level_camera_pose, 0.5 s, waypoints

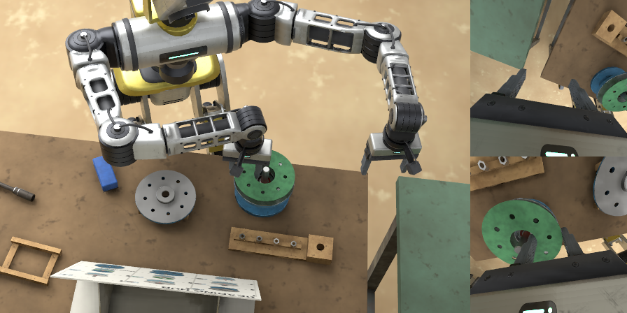R 111 1567 947, 0 100 0, -99 0 10, 49. L 437 1496 924, 0 100 0, -100 0 -10, 85. Base. Camera 2466, 5 84 53, 100 -6 0
R528892487500600500401500510049 L609874481500600500400500490085 B500500500

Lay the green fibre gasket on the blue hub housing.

R528892487500600500401500510045
